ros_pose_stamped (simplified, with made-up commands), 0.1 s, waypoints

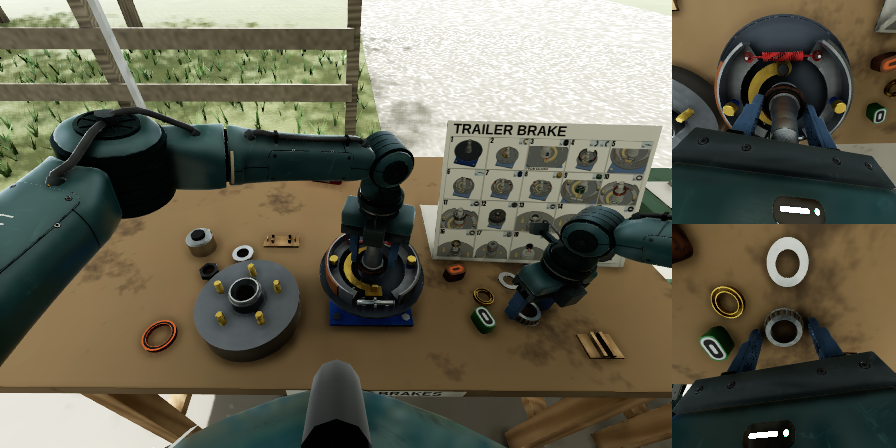R 414 -371 821, 0 0 -100, 25 -97 0, 64. L 465 -67 909, 0 0 -100, -26 -97 0, 56. Base. Head 0 44. Camera 111 0 1338, 72 0 -70, 0 -100 0
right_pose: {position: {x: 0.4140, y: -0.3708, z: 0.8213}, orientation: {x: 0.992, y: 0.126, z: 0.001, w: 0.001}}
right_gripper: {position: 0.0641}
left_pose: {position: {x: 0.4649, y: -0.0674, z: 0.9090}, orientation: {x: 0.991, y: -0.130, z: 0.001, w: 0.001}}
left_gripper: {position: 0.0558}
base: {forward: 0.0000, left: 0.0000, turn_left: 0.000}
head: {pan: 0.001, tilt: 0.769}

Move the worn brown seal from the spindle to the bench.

right_pose: {position: {x: 0.4109, y: -0.3566, z: 0.8428}, orientation: {x: 0.992, y: 0.129, z: 0.001, w: 0.002}}
left_pose: {position: {x: 0.4649, y: -0.0674, z: 0.9191}, orientation: {x: 0.991, y: -0.137, z: 0.001, w: 0.000}}
left_gripper: {position: 0.0479}
base: {forward: -0.0003, left: 0.0000, turn_left: 0.000}
head: {pan: 0.007, tilt: 0.761}
